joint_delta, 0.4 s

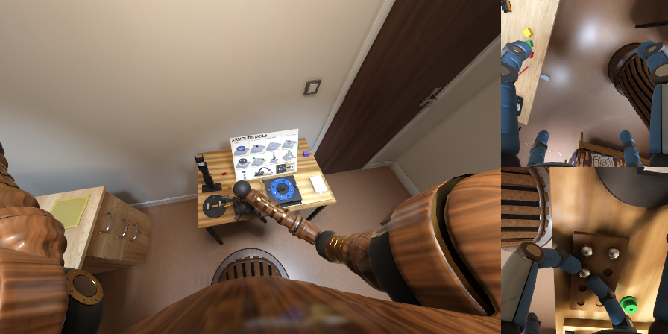R joints 67 16 -113 102 15 -95 86, 438 -13 16, 0 0 -100, 80 -60 0, 23, tips 0 -21 163, 146 0 157, 0 22 163, -140 0 163. L joints 40 88 94 130 -87 -89 -9, 0 674 421, 0 -1 -100, 95 -32 1, 195, tips 0 110 179, 110 0 179, 0 -110 179, -110 0 179. Torso joints 517. Base. Camera 104 -6 989, 54 -7 -84, -13 -99 0

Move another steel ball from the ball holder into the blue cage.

R502502496497501507501495t500503499i500500500m500497500r494500494 B500500500
